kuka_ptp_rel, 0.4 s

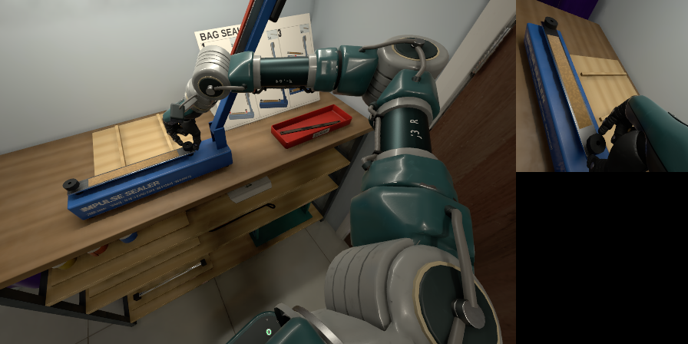R joints 108 60 -106 110 -96 52 -157, 551 -159 99, 1 0 -100, 86 51 1, 18, tips 15 23 124, 15 70 125, 6 43 74, -10 40 66, -21 40 59. Torso joints 514. Base. Camera 114 -51 471, 51 -40 -77, -62 -79 0

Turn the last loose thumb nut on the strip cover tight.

PTP_REL {A1 -0.11, A2 0.25, A3 -0.02, A4 0.29, A5 -0.21, A6 -0.07, A7 0.10}
GRIP(0.0)
SET_thumb({thumb_x 0.3, thumb_y 12.5, thumb_z -1.9})
SET_index({index_x 1.0, index_y -13.5, index_z -2.5})
SET_middle({middle_x 0.1, middle_y 0.8, middle_z -1.3})
SET_ring({ring_x 0.1, ring_y 0.9, ring_z -1.1})
SET_little({little_x 0.4, little_y 0.0, little_z -0.3})
